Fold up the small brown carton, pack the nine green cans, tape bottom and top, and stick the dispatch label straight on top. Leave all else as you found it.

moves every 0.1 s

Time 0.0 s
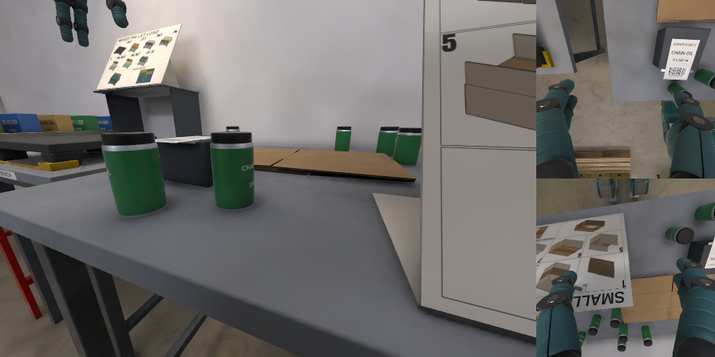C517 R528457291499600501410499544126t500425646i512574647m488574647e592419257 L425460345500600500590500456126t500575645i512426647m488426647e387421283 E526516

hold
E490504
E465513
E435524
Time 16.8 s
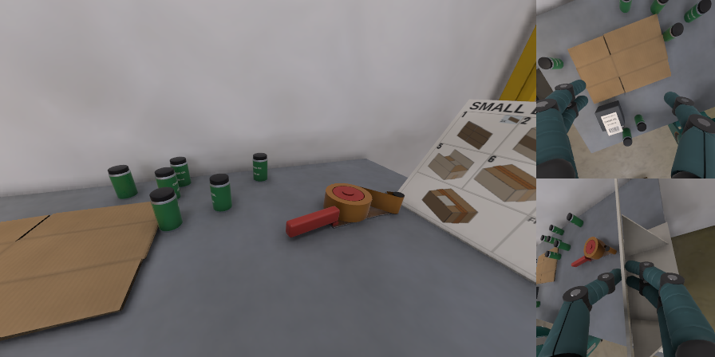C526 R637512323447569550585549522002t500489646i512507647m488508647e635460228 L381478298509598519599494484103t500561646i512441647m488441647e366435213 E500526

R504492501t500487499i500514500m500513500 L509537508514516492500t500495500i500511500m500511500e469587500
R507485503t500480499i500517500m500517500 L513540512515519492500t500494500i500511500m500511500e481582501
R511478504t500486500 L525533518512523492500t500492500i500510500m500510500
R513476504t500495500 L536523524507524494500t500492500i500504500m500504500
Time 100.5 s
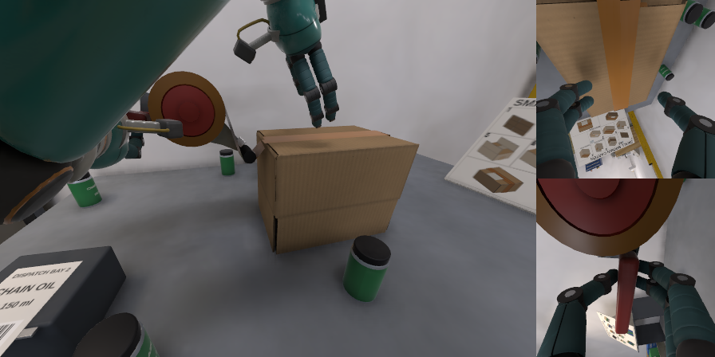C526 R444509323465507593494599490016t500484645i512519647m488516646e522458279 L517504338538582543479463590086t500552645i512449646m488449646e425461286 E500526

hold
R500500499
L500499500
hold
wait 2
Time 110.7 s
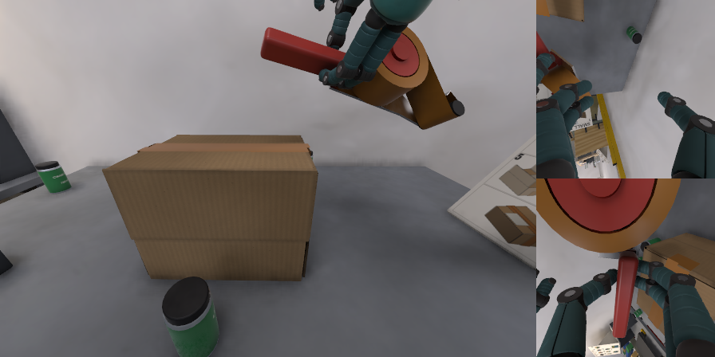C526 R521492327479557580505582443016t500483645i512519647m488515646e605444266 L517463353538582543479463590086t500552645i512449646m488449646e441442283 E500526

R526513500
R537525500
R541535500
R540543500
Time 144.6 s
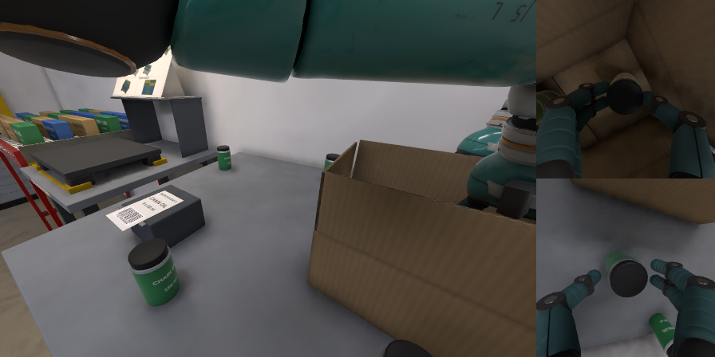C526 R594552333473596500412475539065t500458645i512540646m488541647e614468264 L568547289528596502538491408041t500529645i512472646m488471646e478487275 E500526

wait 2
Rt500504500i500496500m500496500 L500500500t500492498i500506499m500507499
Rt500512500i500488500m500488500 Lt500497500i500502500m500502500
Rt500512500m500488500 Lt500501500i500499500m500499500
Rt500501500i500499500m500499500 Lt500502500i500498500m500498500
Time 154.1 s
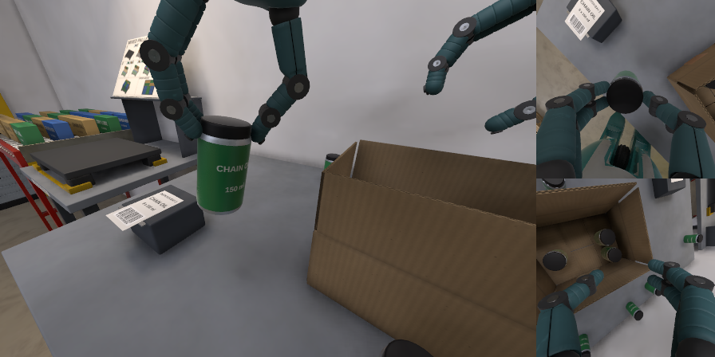C526 R558502309458585532451449571058t500462645i512537646m488537647e629442232 L490505295477596513596520518041t500529645i512472647m488472647e429446284 E500526

R546500511502529508500 L536475501501506500500e535476495
R549503513501529508500 L536478501500506500500e534484495
R550505516500529508500 L536480502500506500500t500491498i500507499
R552505519500530508500 L536478503501506499500
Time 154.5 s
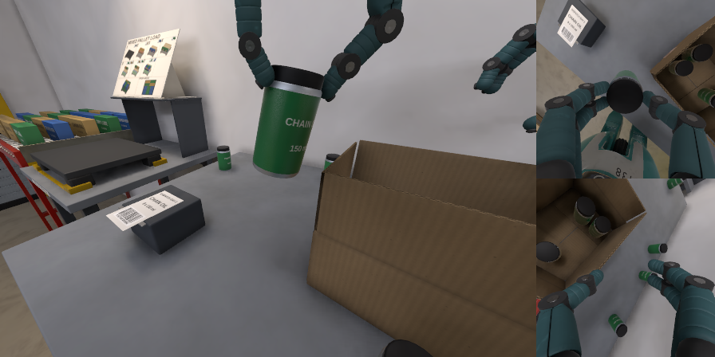C526 R579503315466579551493444583058t500462645i512537646m488537647e633444220 L506495295478596516597521509041t500529645i512472646m488472647e445438282 E500526

R554508520499530507500 L537481503501505498500
R554509523499529507500 L538482503501505498500i500507498m500507498
R553511526499528508500 L539484503501505498500
R553514528498528509500 L540487503501505497500
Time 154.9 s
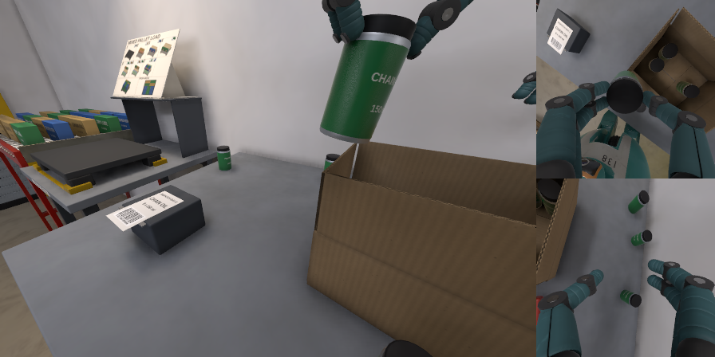C526 R603507325481577561536448577058t500462645i512537646m488537647e633446219 L523488296482597518598518502040t500529645i512472646m488472646e460436278 E500526

R552516530498528509500 L541489503501505497500
R549519532498528509500e495503527 L541493503501505496500
R547524532498528509500e492505532 L541498503501505495500
R541528531499528510500e491509534 L538506503501504493500
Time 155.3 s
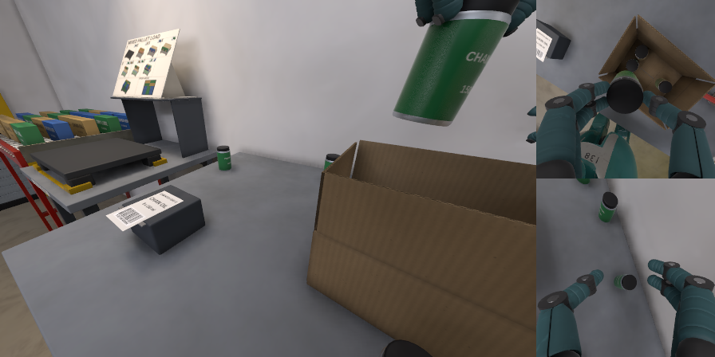C526 R626515338496578563572458556058t500462645i512537646m488537647e631448230 L541485297488597519599513495040t500529645i512472646m488472646e475437272 E500526

R535536527499528511500e490514535 L536515502501504491500
R525537520499525510500e490515531 L527522502501504492500
R514533512500520508500e492512522 L515522501501503493500
R506522505501513506500 L505516500501502495500
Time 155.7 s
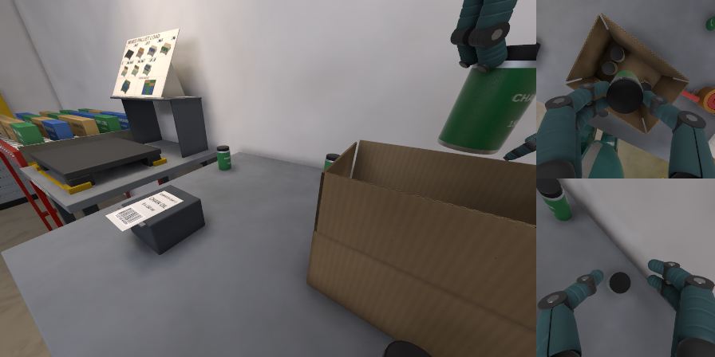C526 R638530347507579562592472526058t500462645i512537646m488537647e627454243 L554493298500598521599502489040t500529645i512472646m488472646e480442271 E500526

R501511501500506502500 L500508499
hold
R499500500500500500500
hold
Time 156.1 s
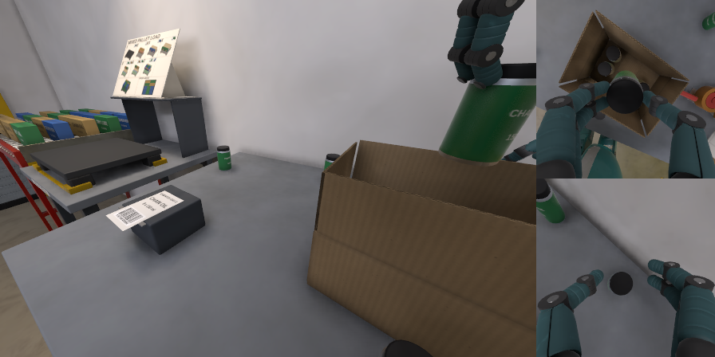C526 R638533347508579561594474521058t500462645i512537646m488537647e627455244 L554495298503598521599500489040t500529645i512472646m488472646e479443273 E500526

hold
R501507498t500496500i500504500m500504500 L499517501500501500500
R503515496 L498536501500503500500
R504524494 L499546501
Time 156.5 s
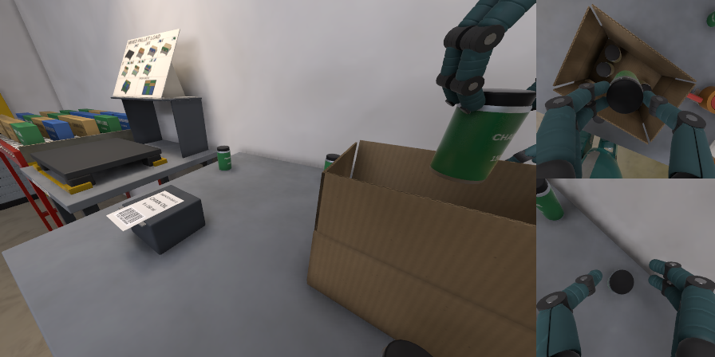C526 R639536347508579561594474521063t500459645i512539646m488540647e627456245 L553503298503598521599500487040t500529645i512472646m488472646e478447275 E500526

R504527494 L500545501
R503530495 L500545499
R501530498 L500543499
R500526499 L500539499
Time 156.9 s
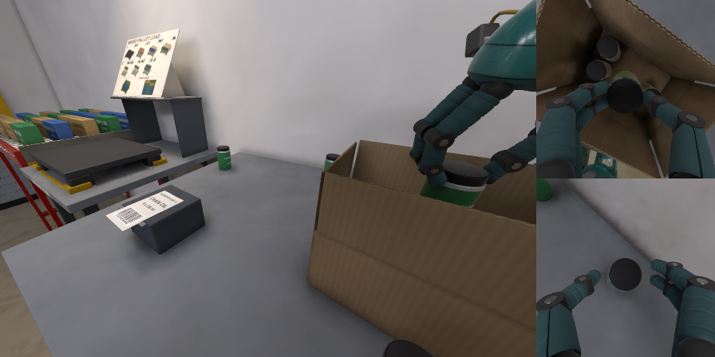C526 R640548345508579561594474521065t500458645i512540646m488541647e627462247 L553523299503598521599500486040t500529645i512472646m488472646e478458277 E500526

R500520499 L500535500
R501510500 L500533500
L500533499
L499530500
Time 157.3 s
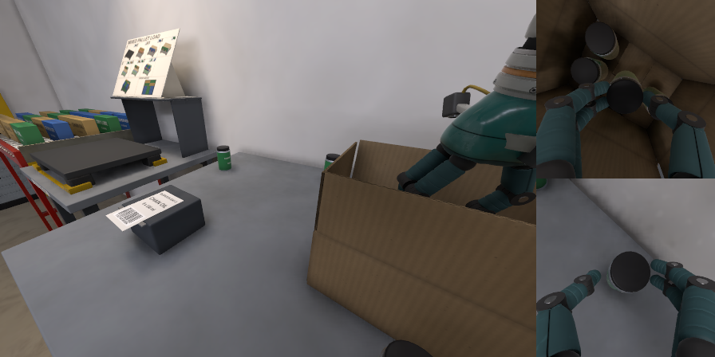C526 R640554345508579561594474521065t500458645i512541646m488541647e626465248 L553536299503598521599500486040t500529645i512472646m488472646e479466277 E500526

L500526500
L500521500
L500516500
L500509500
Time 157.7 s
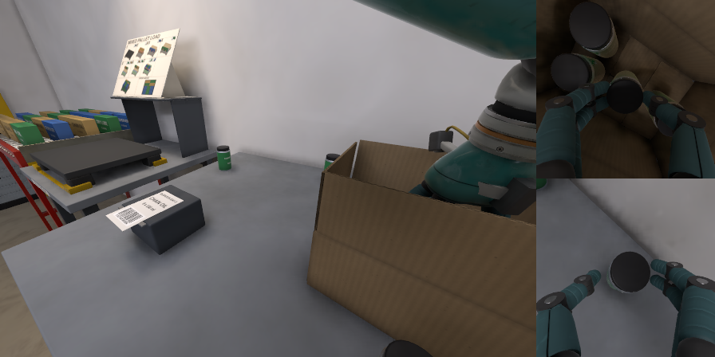C526 R640554345508579561594474521065t500458645i512541646m488541647e626465248 L553547299503598521599500486040t500529645i512472646m488472646e480472276 E500526

hold
hold
Rt500504500i500496500m500496500 L500500500t500493498i500505499m500505499
Rt500512500i500488500m500488500 Lt500498500i500502500m500502500
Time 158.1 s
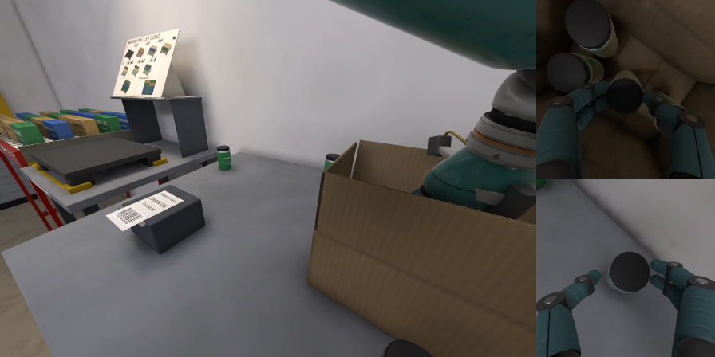C526 R640554345508579561594474521064t500459645i512540646m488540647e626465248 L553549299503598521599500486040t500529645i512472646m488472646e480473276 E500526

Rt500512500i500488500m500488500 Lt500501500i500499500m500499500
Rt500504500i500497500m500497500 Lt500502500i500498500m500498500
Rt500502499i500498499m500499499 Lt500503500i500496500m500496500
Rt500508498i500493499m500495499 Lt500504500i500496500m500495500
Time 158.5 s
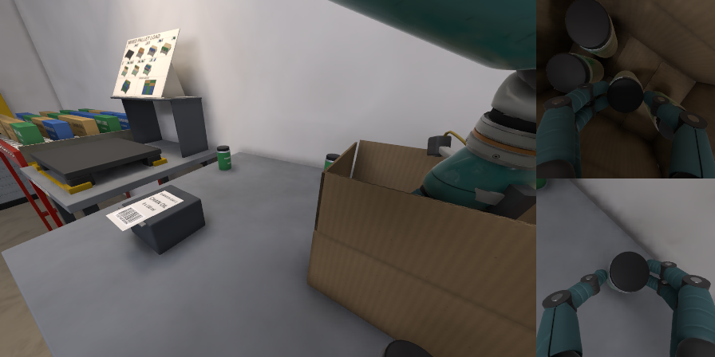C526 R640554345508579561594474521048t500467645i512533647m488532647e626465248 L553549299503598521599500486044t500532646i512470647m488470647e480473276 E500526

Rt500515496i500488498m500489498 Lt500506500i500494500m500494500
Ri500488498m500490498 Li500495500m500495500
Rt500517496i500484497m500488498
hold
